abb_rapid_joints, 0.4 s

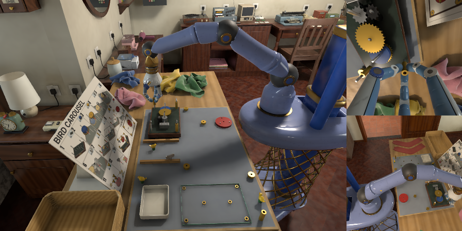R joints -1 50 -15 62 13 69 30, 652 -69 94, 1 1 -100, 71 -70 0, 8, tips 0 -12 146, 12 7 146, -9 6 146. Torso joints 515. Base. Camera 556 849 648, 0 -81 -58, -100 2 -3
MoveAbsJ [-0.8,49.8,-15.3,62.3,13.5,68.9,30.4], vmax, fine, tool0;
g_MoveTo 8.3;
Set_thumb [0.0,-12.3,145.9];
Set_index [11.6,6.7,146.3];
Set_middle [-9.0,5.8,146.1];
Set_torso [514.9];
Set_base [0.0,0.0,0.0];

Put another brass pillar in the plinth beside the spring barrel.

MoveAbsJ [-0.7,51.3,-15.0,63.9,13.8,65.6,30.1], vmax, fine, tool0;
g_MoveTo 0.0;
Set_thumb [0.0,-7.3,144.0];
Set_index [1.6,0.7,140.3];
Set_middle [0.0,2.8,141.1];
Set_base [0.0,-0.1,0.0];
